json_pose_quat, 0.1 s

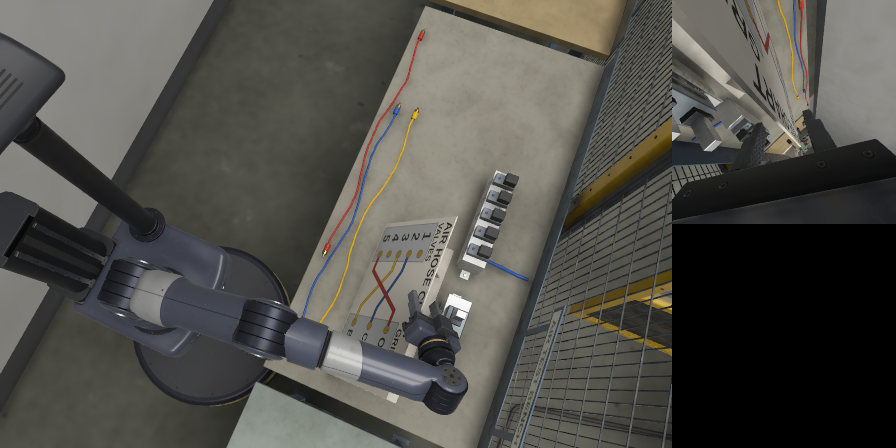R 633 230 1109, -37 70 -61, -86 -2 50, 50. Base. Camera 559 14 2292, -14 24 -96, 91 41 -3
{"arm": {"position": [0.633, 0.230, 1.109], "rotation": [0.085, -0.568, 0.696, 0.432], "gripper": 0.050}, "base": [0.000, 0.000, 0.000]}

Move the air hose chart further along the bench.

{"arm": {"gripper": 0.010}}
